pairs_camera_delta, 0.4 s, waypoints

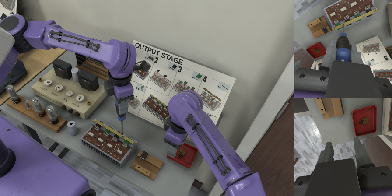R 92 157 837, -4 65 76, 54 -63 56, 46. L -84 26 842, -5 65 76, -40 -71 58, 29. Base. Camera 1709, 4 -65 -76

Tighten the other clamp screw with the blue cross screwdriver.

R: position x=+0 y=+0 z=+0 rotation rx=+0.1 ry=+0.0 rz=+0.0 | L: position x=+1 y=+0 z=+0 rotation rx=+2.7 ry=-42.4 rz=-49.9 grip=-29 | base forward=+0 left=+0 turn_left=+0.0
